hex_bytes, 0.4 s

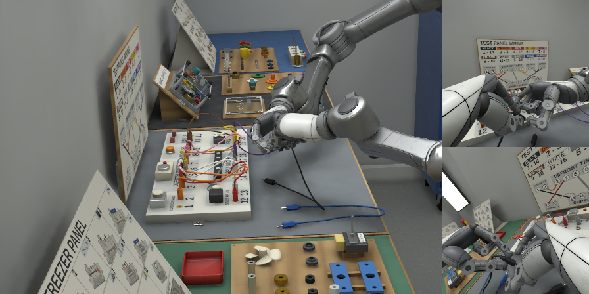R 109 621 1671, 28 44 -85, -95 -1 -32, 15, tips 16 29 122, 18 72 123, 7 48 73, -11 43 66. L 117 604 1657, -25 74 62, 93 35 -4, 0, tips 17 -39 134, 18 -61 135, 7 -48 68, -11 -47 60. Base. Camera 734, -2 34 94, 100 5 0

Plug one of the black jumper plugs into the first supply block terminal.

7E87FF7A1800800800E1A8018137F88008008008007F78298008008238057F77E6800800800FFF800800800800800800800800800800800800800800800
